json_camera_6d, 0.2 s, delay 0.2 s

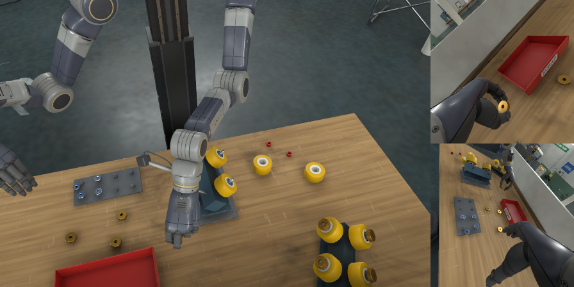R -514 81 874, 1 65 76, 86 38 -33, 96, tips 15 -12 123, 21 106 124, 4 106 125, -13 107 122, -28 104 102. L -95 220 840, -5 64 77, 10 -76 64, 21, tips 16 -29 124, 23 -64 125, 6 -66 125, -10 -42 56, -22 -42 51. Base. Camera 870, 0 -65 -76
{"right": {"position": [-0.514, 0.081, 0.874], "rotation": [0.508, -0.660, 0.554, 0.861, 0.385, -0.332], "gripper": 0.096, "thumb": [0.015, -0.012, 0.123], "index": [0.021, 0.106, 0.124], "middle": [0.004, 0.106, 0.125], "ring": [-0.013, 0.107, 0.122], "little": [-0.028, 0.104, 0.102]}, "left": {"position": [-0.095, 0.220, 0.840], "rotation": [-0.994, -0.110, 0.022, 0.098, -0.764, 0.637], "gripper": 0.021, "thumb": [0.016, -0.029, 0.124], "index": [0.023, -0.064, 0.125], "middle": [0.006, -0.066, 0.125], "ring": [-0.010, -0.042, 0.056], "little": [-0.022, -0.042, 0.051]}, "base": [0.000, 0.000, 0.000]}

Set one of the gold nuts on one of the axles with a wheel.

{"right": {"position": [-0.514, 0.081, 0.874], "rotation": [0.508, -0.659, 0.554, 0.861, 0.385, -0.332], "gripper": 0.096, "thumb": [0.015, -0.012, 0.123], "index": [0.021, 0.106, 0.124], "middle": [0.004, 0.106, 0.125], "ring": [-0.013, 0.107, 0.122], "little": [-0.028, 0.104, 0.102]}, "left": {"position": [-0.062, 0.177, 0.825], "rotation": [-0.976, -0.020, -0.217, -0.113, -0.804, 0.583], "gripper": 0.006, "thumb": [0.017, -0.046, 0.119], "index": [0.022, -0.056, 0.123], "middle": [0.006, -0.057, 0.122], "ring": [-0.010, -0.043, 0.056], "little": [-0.021, -0.042, 0.051]}, "base": [0.000, 0.000, 0.000]}
